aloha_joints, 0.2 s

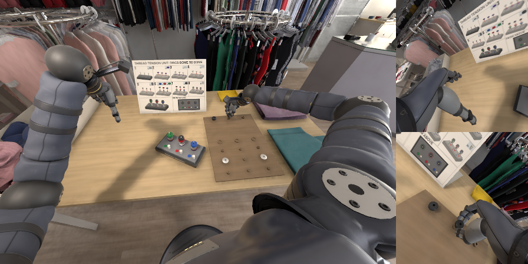R joints 78 78 -92 96 61 -47 44, 554 -479 48, 0 0 -100, 97 -24 0, 17, tips 16 32 124, 23 65 125, 6 62 124, -10 43 56, -22 42 51. L joints 67 6 -38 92 24 -111 41, 609 47 238, 0 0 -100, -100 0 0, 96, tips 15 12 123, 21 -106 124, 4 -106 125, -13 -107 122, -28 -104 102. Torso joints 654. Base. Camera 120 -38 544, 59 -32 -74, -47 -88 0
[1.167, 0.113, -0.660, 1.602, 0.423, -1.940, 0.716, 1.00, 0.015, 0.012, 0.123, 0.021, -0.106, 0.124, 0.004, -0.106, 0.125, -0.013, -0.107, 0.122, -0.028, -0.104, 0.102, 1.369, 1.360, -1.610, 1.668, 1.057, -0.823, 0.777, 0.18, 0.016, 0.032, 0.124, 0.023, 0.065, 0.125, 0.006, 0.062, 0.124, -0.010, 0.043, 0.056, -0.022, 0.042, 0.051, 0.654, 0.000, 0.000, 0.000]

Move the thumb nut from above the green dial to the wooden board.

[1.167, 0.113, -0.660, 1.602, 0.423, -1.941, 0.716, 1.00, 0.015, 0.012, 0.123, 0.021, -0.106, 0.124, 0.004, -0.106, 0.125, -0.013, -0.107, 0.122, -0.028, -0.104, 0.102, 1.362, 1.356, -1.612, 1.661, 1.050, -0.818, 0.788, 0.02, 0.018, 0.046, 0.120, 0.022, 0.058, 0.123, 0.005, 0.055, 0.121, -0.010, 0.043, 0.055, -0.021, 0.041, 0.052, 0.654, 0.000, 0.000, 0.000]
